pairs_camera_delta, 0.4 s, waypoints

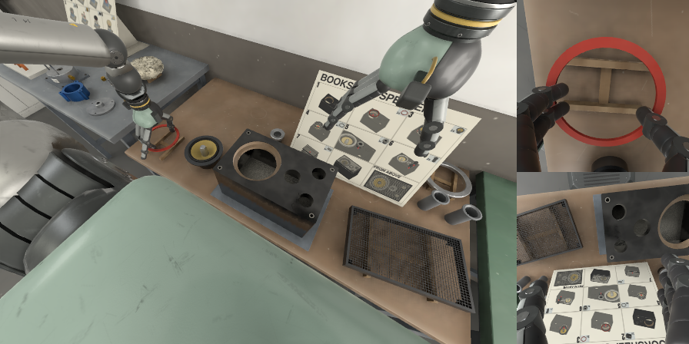R 201 -71 318, 0 53 85, -85 -44 28, 126, tips 0 -75 145, 23 74 147, 0 74 147, -23 74 147. L -360 -131 699, -1 52 85, 51 -73 45, 78, tips 0 49 145, 23 -47 147, 0 -47 147, -23 -103 129. Base. Camera 587, 0 -52 -85

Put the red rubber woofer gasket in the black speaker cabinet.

R: position x=+0 y=+0 z=+0 | L: position x=+0 y=-2 z=-2 rotation rx=-0.1 ry=+0.0 rz=+0.0 grip=+15 thumb thumb_x=+0 thumb_y=+7 thumb_z=-1 index index_x=+0 index_y=-3 index_z=+0 middle middle_x=+0 middle_y=-8 middle_z=-1 ring ring_x=+0 ring_y=+0 ring_z=+0 | base forward=+0 left=+0 turn_left=+0.0
